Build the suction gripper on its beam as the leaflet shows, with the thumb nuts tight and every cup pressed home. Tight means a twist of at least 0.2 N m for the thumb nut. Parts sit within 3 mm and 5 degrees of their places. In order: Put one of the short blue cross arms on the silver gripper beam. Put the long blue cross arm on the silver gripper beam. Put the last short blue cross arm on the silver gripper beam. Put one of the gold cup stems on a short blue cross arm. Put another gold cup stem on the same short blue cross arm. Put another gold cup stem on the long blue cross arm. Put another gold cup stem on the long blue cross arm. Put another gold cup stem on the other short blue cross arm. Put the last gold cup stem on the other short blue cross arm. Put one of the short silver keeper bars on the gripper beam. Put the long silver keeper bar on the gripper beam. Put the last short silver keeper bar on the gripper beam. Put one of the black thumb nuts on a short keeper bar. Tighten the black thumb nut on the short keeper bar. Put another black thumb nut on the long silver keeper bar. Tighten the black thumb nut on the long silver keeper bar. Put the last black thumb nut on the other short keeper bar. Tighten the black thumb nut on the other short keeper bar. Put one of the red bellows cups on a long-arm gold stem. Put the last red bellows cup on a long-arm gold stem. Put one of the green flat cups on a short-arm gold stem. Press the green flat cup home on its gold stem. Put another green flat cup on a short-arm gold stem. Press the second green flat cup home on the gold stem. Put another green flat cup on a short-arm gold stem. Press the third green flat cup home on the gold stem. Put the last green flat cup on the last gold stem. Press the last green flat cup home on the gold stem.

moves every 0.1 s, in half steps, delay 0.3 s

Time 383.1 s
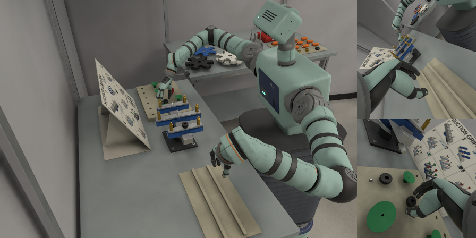C536 R477688550497600500434498425035t512515605i518564605m504563605e542631621 L528658400500600501531501405036t513485604i518436605m503437605e600643370

hold
hold
hold
Rt501508500i500497501m500496501
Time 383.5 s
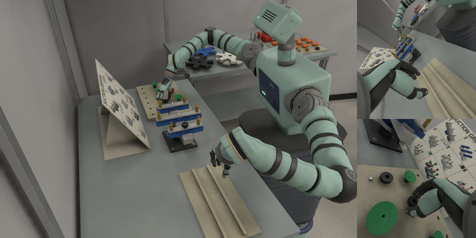C536 R477690550497600500434498425035t512515605i518564605m504563605e542632621 L528658400500600501531501405036t513485604i518436605m503437605e600643370

hold
Rt501508500i500496501m500496501
Rt501505500i500495500m500495500
Ri500494499m500495499
Ri500495499
Rt500503499i500493498m500494498
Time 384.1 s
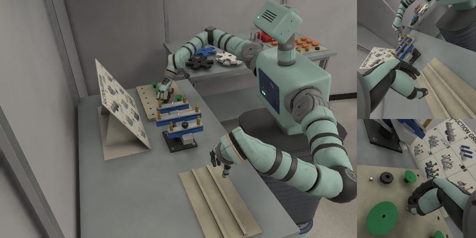C536 R477690550497600500434498425024t513523605i518560606m504559606e542632621 L528658400500600501531501405036t513485604i518436605m503437605e600643370

Rt500504499i500493498m499493498
Rt500505499
Rt500508499i499495499m500495498
Rt500510498
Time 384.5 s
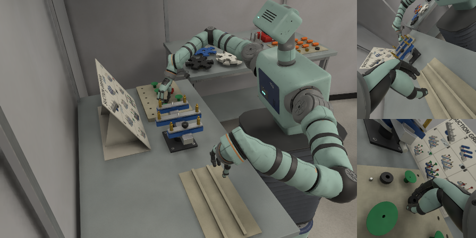C536 R477690550497600500434498425020t513522605i518556605m504555605e542632621 L528658400500600501531501405036t513485604i518436605m503437605e600643370

Rt500512498i499497500m501498499
hold
R500492500
R500488500
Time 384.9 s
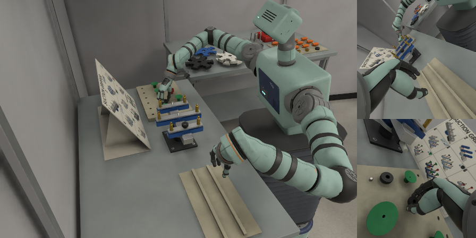C536 R477690550497600500434498425019t513522605i518554605m503553605e542632621 L528658400500600501531501405036t513485604i518436605m503437605e600643370

R502484500
R504480500
R504472502
R502464502
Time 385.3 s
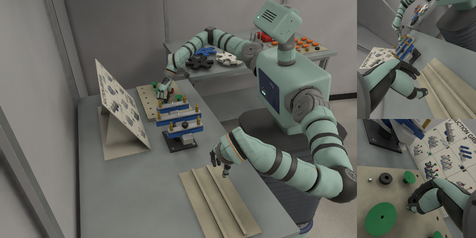C536 R476688550497600499434498425019t513524605i517556606m503555605e542631621 L528658400500600501531501405036t513485604i518436605m503437605e600643370

R502454502
R502440502
R502428500e500472496
R502418500e500470494
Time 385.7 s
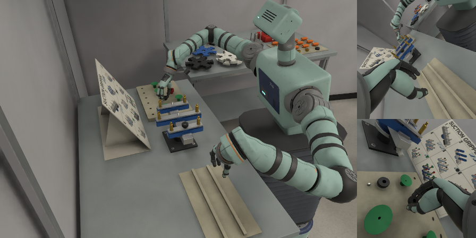C536 R477683550497600500434498425019t513524605i517556606m503555605e542629621 L528658400500600501531501405036t513485604i518436605m503437605e600643370

R502412498e498472492 Le496500500
R504412494
R506414482
R509416470500496500500
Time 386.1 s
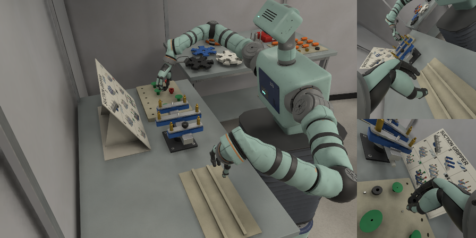C536 R477668550497600500434498425019t513524605i517556606m503555605e544623621 L528658399500600501531501405036t513485604i518436605m503437605e600643370

R513442466502486500500
R513466470502476500500
R511480470502468500500
R509486468502466500500
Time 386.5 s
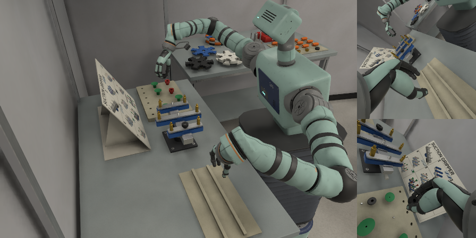C536 R478648545497600500436498423019t513524605i517556606m503555605e540617617 L528658399500600501532501405036t513485604i518436605m503437605e600643370

R511490464502466500500
R513492460502466500500
R515494454502468500500
R515496450502468500500
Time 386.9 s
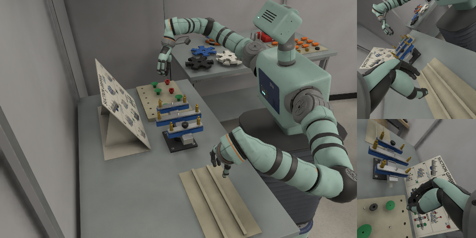C536 R480645537497600501456500410019t513524605i517556606m503555605e534618612 L528658400500600501531501405036t513485604i518436605m503437605e600643370

R515498450502466500500
R515498450502466500500
R517498450502468502500
R517498450502468502500
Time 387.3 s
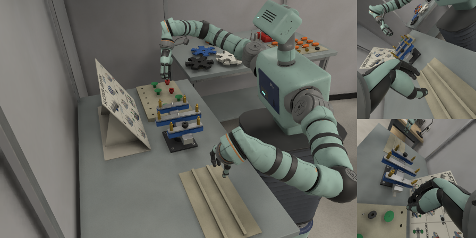C536 R482644527497600502477501403019t513524605i517556606m503555605e529619606 L528658399500600501531501405036t513485604i518436605m503437605e600643370

R517496450502466500500
R517496450502466500500
R515496450502468500500
R515498450502468500500
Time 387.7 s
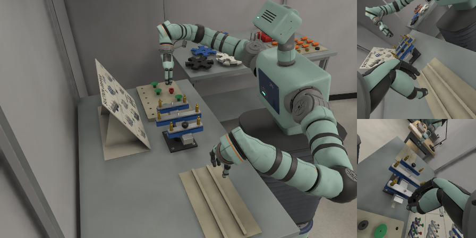C536 R485644515496600503503503400019t513524605i517556606m503555605e522621596 L528659399500600501531501405036t513485604i518436605m503437605e600643370

R517498450502466502500
R517496450500466502500
R517496450502468500500
R515496450502468500500
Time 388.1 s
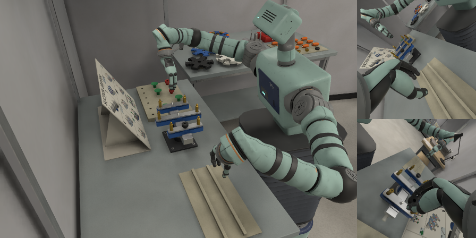C536 R489644501495600504531506405019t513524605i517556606m503555605e515621580 L528659399500600501531501405036t513485604i518436605m503437605e600643370

R515496454502466502500
R515498462502468502500
R513502470502472500500
R509508476500478500500
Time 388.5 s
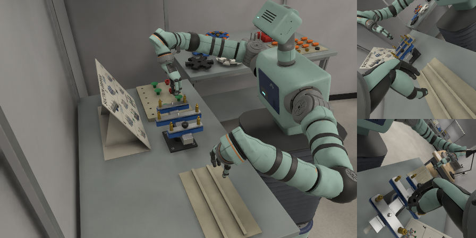C536 R492644489494600504554507416019t513524605i517556606m503555605e513621565 L528659399500600501531501405036t513485604i518436605m503437605e600643370

R507522480500488502500
R508534484
R504536492e498518494
R500532500
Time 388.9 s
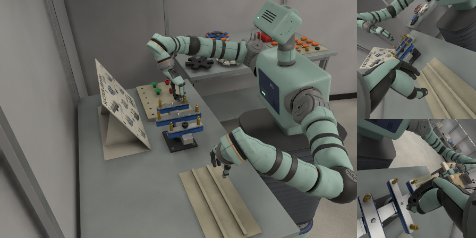C536 R495646481493600504570508429019t513524605i517556606m503555605e512622556 L528659399500600501531501405036t513485604i518436605m503437605e600643370

R502524504
R504518504
R502512504
R502508504
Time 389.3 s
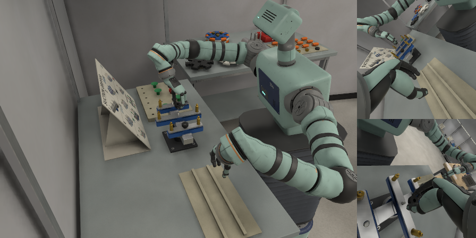C536 R495653479492600505570509429019t513524605i517556606m503555605e512625556 L528658399500600501531501405036t513485604i518436605m503437605e600643370

R502504504
hold
hold
hold
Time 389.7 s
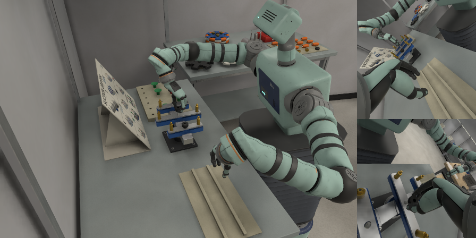C536 R495657479492600505570509429019t513524605i517556606m503555605e512627557 L528659399500600501531501405036t513485604i518436605m503437605e600643370

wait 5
R504498504500500498500
hold
R504500506498500498500
R502502506496500498500
R502502504498500498500
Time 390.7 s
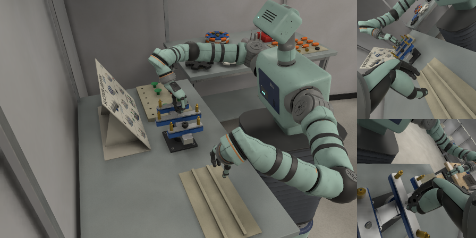C536 R495657479493600505570508429019t513524605i517556606m503555605e512628557 L528659399500600501531501405036t513485604i518436605m503437605e600643370

R502500504498500498500
hold
hold
hold
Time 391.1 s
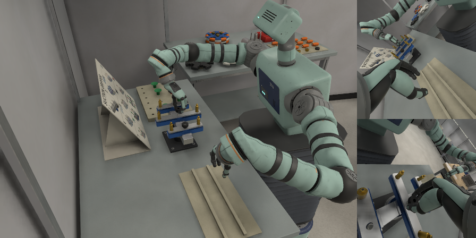C536 R495658480495600503570506429019t513524605i517556606m503555605e512629558 L528659399500600501531501405036t513485604i518436605m503437605e600643370

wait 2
R502498502
R502498502500500498500
R500500502
R500500504
R502502504
R504502502
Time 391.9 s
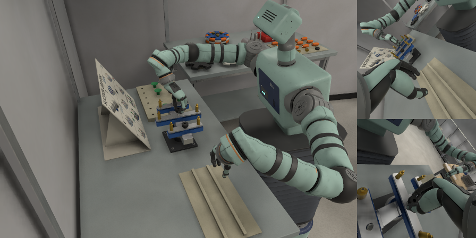C536 R495658480496600503570505429019t513524605i517556606m503555605e512629558 L528659399500600501531501405036t513485604i518436605m503437605e600643370

R502502502
R502502504
R502500504
hold
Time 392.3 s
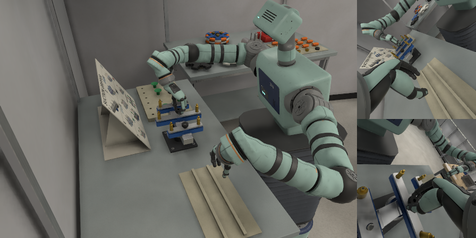C536 R495659480496600503570505429019t513524605i517556606m503555605e512630558 L528659399500600501531501405036t513485604i518436605m503437605e600643370

hold
hold
hold
R502498502
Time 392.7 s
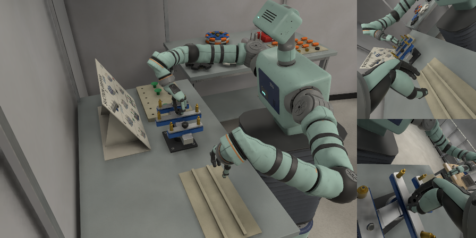C536 R495660480496600503570505429019t513524605i517556606m503555605e511630558 L528659399500600501531501405036t513485604i518436605m503437605e600643370

R502500502
hold
R502500502
R502500502
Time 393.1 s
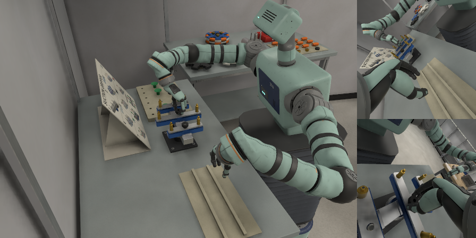C536 R495660480496600503570505429019t513524605i517556606m503555605e511631558 L528659399500600501531501405036t513485604i518436605m503437605e600643370

R502500504
hold
Rt499502499i500498499m500499500
Rt499502498i501497499
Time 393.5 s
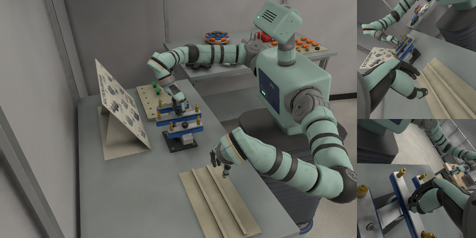C536 R495661480496600503570505429019t513524605i517556606m503555605e511631558 L528659399500600501531501405036t513485604i518436605m503437605e600643370

Rt499502498m501498500
Rt499503498i501495499
Rt499506498i500494498m501497499
Rt500509498i499493498m501496499
R502498504
hold
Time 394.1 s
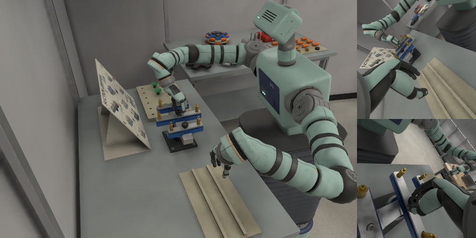C536 R495661480496600502570504429020t512522604i519555606m504555606e511631558 L528659399500600502531501405036t513485604i518436605m503437605e600643370

R502498504500506500500t500504500i499499500m499499499
R502496504500514500500t499503501i498499500
R502496504498524500500i498497500m498498499
R502498502498532498500t500505500m499496499
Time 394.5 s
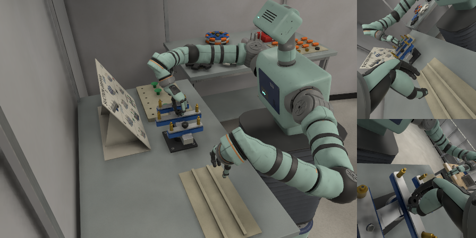C536 R495661480496600502570504429019t512523604i518555605m504555606e511631558 L528659399500600501531501405036t513485604i518436605m503437605e600643370

R500498502498534498500t502508499i500495499m500495499
R500498502498534500500t502509498i501494499
R500498502498534500500
R500498502498536498500
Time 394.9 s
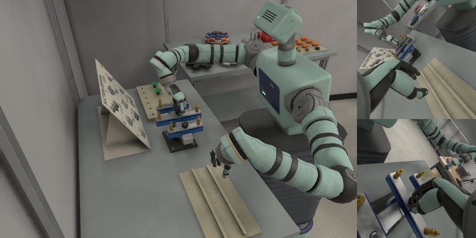C536 R495661480497600502557504418020t511523606i517556606m502555605e511631563 L528658399500600501531501405036t513485604i518436605m503437605e600643370

R500498502498536500500t501502498i500500499m502500499
R500498502496534500500i500501499
R502498502496534500500i499501499m502499499
R502496502498534500500t501507498i499499499m501498500
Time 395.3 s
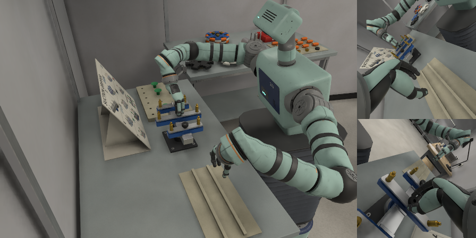C536 R495661481498600502530502405019t512523605i518555606m503555605e512630569 L528659399500600502531501405036t513485604i518436605m503437605e600643370

R502496502498534500500t502509498i498496499m500496500
R502498502498534500500t502510499i499496500m498496501
R502496502498534500500
R502498502498534500500t501503500i501497500m499499499
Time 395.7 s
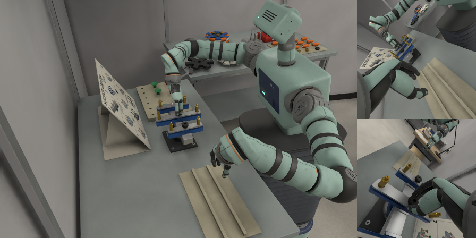C536 R494661481499600501504501400021t512523604i517557605m505556605e513628574 L528659399500600502531501405036t513485604i518436605m503437605e600643370

R502498500498534502500t501505499i502495499m500501499
R502498500498534502500t502508499i501493499m500503499
R502496502498534500500t503511498i501493498m501502499
R502496502498534500500t504512497i500493498m501499499
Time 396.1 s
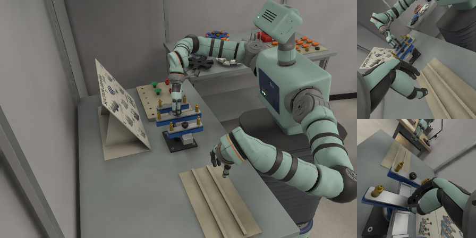C536 R494661482499600499481499402020t512523605i517556606m503555606e514626576 L528658399500600501531501405036t513485604i518436605m503437605e600643370

R502498500500534502500i499494498m500498500
R502498500500534500500
R502496500500534500500
R502496500500534500500
